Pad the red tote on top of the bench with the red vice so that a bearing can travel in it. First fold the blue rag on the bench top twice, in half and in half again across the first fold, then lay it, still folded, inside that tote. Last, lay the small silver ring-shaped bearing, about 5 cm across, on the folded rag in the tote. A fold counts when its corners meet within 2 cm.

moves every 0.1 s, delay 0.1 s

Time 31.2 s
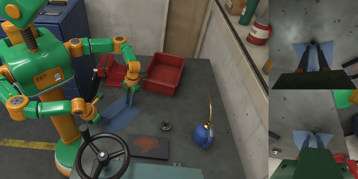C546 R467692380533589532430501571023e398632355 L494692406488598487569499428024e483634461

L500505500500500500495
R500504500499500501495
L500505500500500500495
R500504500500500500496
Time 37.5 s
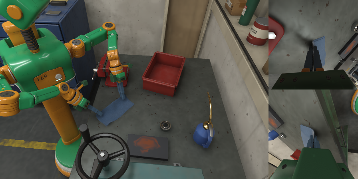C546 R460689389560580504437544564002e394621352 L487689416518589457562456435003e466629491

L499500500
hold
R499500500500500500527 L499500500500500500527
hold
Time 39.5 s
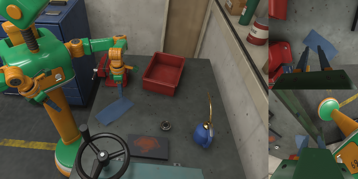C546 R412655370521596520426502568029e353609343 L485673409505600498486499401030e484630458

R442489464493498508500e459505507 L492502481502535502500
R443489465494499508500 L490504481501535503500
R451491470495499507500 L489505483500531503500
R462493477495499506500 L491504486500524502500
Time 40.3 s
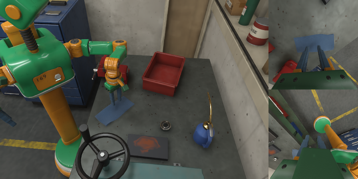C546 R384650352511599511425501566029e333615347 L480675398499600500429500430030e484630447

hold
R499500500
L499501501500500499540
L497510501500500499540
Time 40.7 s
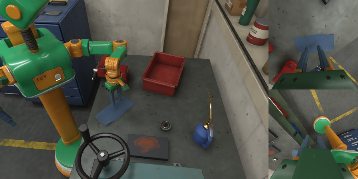C546 R384650352510599511425500566029e334615347 L480675398500600500429500430033e484630447

L496519501500500500540
L495523501500500500525
L495524501
L496522501
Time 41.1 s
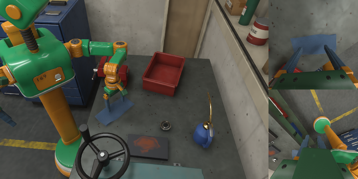C546 R384650352510599511425500566029e334615347 L478685398500600500429500430080e484634448

L498517501
L498514501
L499512501
L499507501
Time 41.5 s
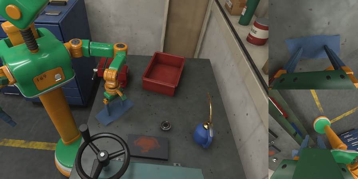C546 R384650352510599511425500566029e334615347 L478692398500600500429500430080e484636448

hold
hold
L500502501
L500502501500500500495
hold
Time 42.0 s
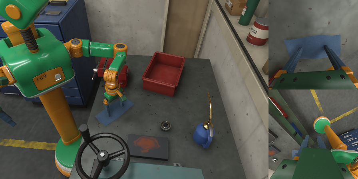C546 R384650352510599511425500566029e334615347 L477692398500600500429500430080e484636449

L500502501500500500495
L500502501500500500495
L500502501501500500495
L500502501501500501495
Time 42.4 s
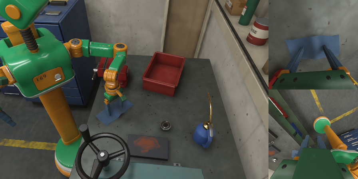C546 R384650352510599511425500566029e334615347 L477692398500600499429500430068e484636449

L500502501500500501495
L500502501500500500495
L500503501500500500495
hold
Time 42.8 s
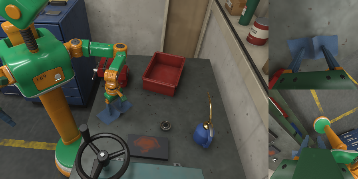C546 R384650352510599511425500566029e334615347 L477692398500600500429500430058e484637449

L500502501500500500495
hold
L500502501500500500495
hold
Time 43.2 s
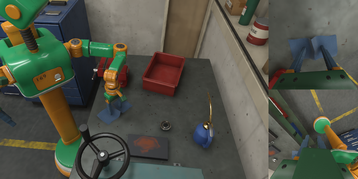C546 R384650352510599511425500566029e334615347 L477692398500600499429500430049e484637449

L500502502500500500495
hold
L500502501500500501495
hold
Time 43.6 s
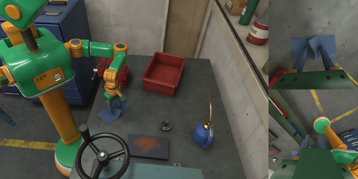C546 R384650352510599511425500566029e334615347 L477692398500600499429500430040e484637449

L500503501501500500495
hold
L500502501500500500495
hold
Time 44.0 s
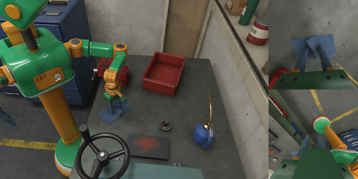C546 R384650352510599511425500566029e334615347 L477692398500600500429500430031e484637448

L500503501500500500495
hold
L500502502500500500495
hold
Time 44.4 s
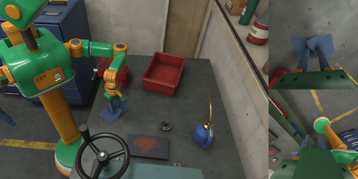C546 R384650352510599511425500566029e334615347 L477692398500600499429500430023e484637449

L500503501500500501495
hold
L500503501501500500495
hold
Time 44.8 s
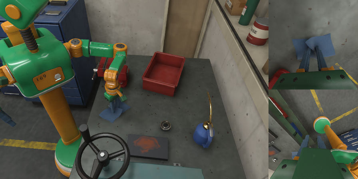C546 R384650352510599511425500566029e334615347 L477692398500600499429499430019e484637449

L500503501500500500495
hold
L500503502500500500497
hold
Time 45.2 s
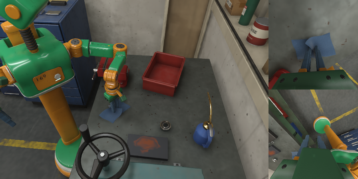C546 R384650352510599511425500566029e334615347 L477692398500600499429500430010e484637449

L501503501500500500497
hold
hold
hold
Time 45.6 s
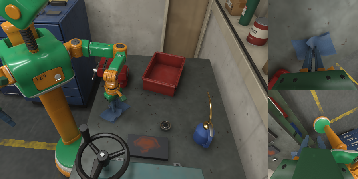C546 R383650352510599511425500566029e334615347 L477692398500600499429500430008e484637449

L500503502501499501497
L500503502501500501505
L501503502500500500505
hold
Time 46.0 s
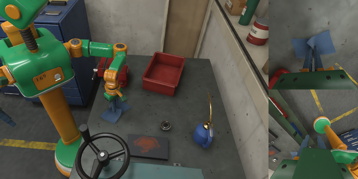C546 R384650352510599511425500566029e334615347 L477692398500600500429499430006e484637449

hold
hold
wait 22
L500494501501500500490
L501484501
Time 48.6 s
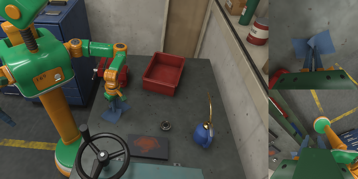C546 R384650352510599511425500566029e334615347 L477691398500600499429499429004e484636449

L501477501
L501473502
L507472503501501499500
L514473503503502497500e499484494
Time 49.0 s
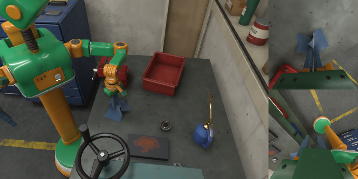C546 R384650352510599511425500566029e334615347 L478683398500600500429500429003e484633448

L522475504505503495500e499479493
L527477505506503493500e498478493
L525481505505503494500e497480494
L519485504504502495500e497486495
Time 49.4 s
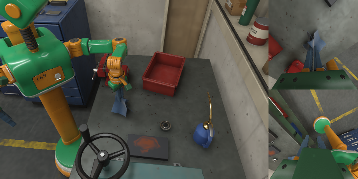C546 R384650352510599511425500566029e334615347 L488671400506600507426509433003e484623445

L511491503e498492496
L504497502501501498500
L500500501
hold
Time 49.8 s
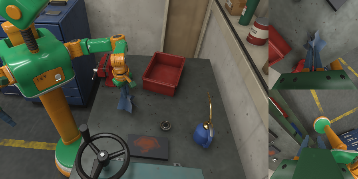C546 R384650352510599511425500566029e334615347 L492668400510599509426514435003e483621444

hold
hold
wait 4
L506500502507502491500e497493490
L514500504514504482500e493484480
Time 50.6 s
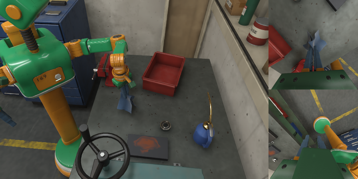C546 R384650352510599511425500566029e334615347 L493668401515598513426520436003e483620443

L519500505520505475500e489481472
L522500507523505471500e485483466
L524502508524504469500e481489461
L523505507521502471500e482503461
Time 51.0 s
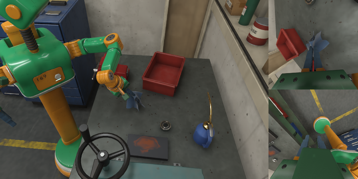C546 R384650352510599510425500566029e334615347 L503669403552575541440566455003e477613428

L513512503514501480500
L501519498506501491500
L491521493
L484519489
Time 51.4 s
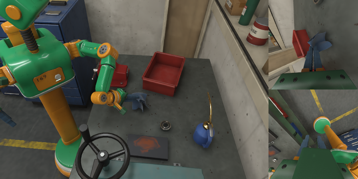C546 R384650352510599511425500566029e334615347 L505676402565557550454582466003e472620418

L480517487
L479515486
L480513486
L481513487
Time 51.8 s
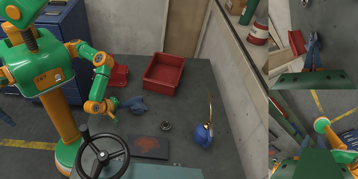C546 R384650352510599511425500566029e334615347 L497681396565557550454582466003e469624412

L481513487498500501500
L482512487497500502500
L483511489497500503500
L485510491498500503500
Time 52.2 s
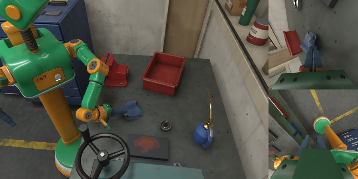C546 R384650352510599511425500566029e334615347 L489687390564559549453580464003e463629406

L491506495
hold
L500501501
hold
hold
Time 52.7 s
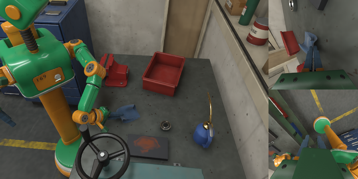C546 R384650352510599511425500566029e334615347 L486689388563561548451579463003e460631404

L502498502499500501519
L503496503
L503496504500500500500
L502496504
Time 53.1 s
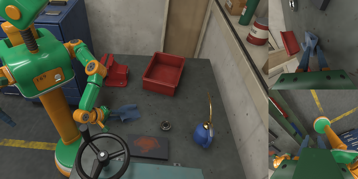C546 R384650352510599511425500566029e334615347 L487688389562562548451579462022e461629405

hold
L501499502
hold
hold
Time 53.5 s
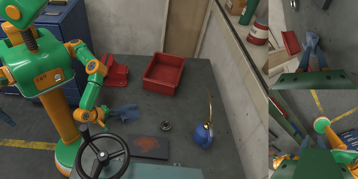C546 R384650352510599511425500566029e334615347 L487687389563562548451579463022e461629405

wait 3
L500500502
L501500503
hold
hold
